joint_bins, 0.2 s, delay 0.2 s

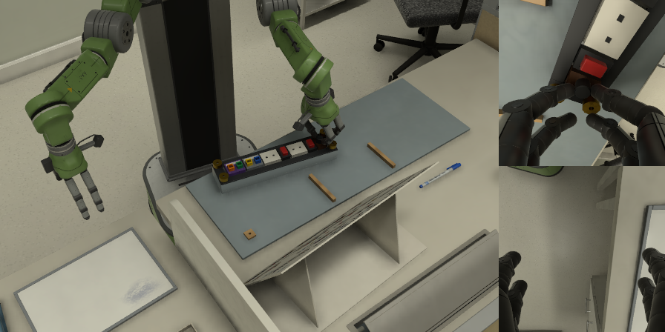R joints 35 -27 92 34 138 122 88, 407 -428 92, 0 0 -100, 97 25 0, 126, tips 18 -74 147, 18 74 147, -18 74 147, -18 -74 147. L joints -8 -26 80 47 39 -138 80, 443 203 78, -10 25 -96, -92 -39 0, 15, tips 19 16 146, 18 -15 147, -18 -13 146, -18 13 146. Torso joints 685. Base. Camera 1370 -361 1129, -63 24 -74, 37 93 -2

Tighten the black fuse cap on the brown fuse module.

128 128 128 128 128 128 128 255 128 128 128 128 128 128 128 128 128 128 128 128 125 120 110 165 110 146 32 1 128 128 128 128 128 128 128 128 128 128 128 128 128 128 128 128
